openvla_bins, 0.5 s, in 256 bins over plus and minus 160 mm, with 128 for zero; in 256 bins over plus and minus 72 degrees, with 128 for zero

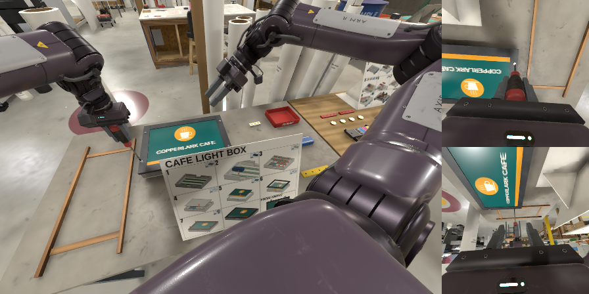R -32 -164 492, -67 62 40, 32 73 -60, 47. L -337 -34 506, -1 63 78, -98 16 -14, 29. Base. Head -32 50. Camera 1462, 0 -63 -77

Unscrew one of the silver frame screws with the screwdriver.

128 128 128 128 128 128 108 128 128 128 128 95 89 1 128 128 128 128 128
